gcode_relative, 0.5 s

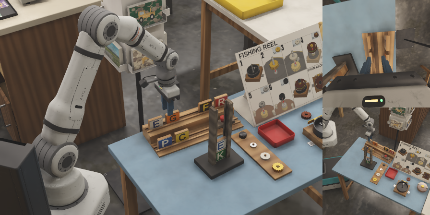R 523 -198 937, -1 -1 -100, 70 72 -1, 30. Base. Camera -924 -716 2177, 73 27 -63, 33 -94 -3

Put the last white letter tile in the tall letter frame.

G91 G1 X10.1 Y44.1 Z-33.9 A0.1 B0.0 C-0.7 S30.0
